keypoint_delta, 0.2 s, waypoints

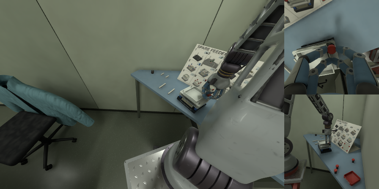R 393 416 385, 0 100 1, 32 1 -95, 18, tips 18 -17 146, 18 17 145, -18 5 145, -18 -4 146. Base. Camera 527, 0 73 69, 100 0 0

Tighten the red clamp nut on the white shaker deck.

R499499499506501486495501513t501524489i500470485m500470480r500530479 B500500500
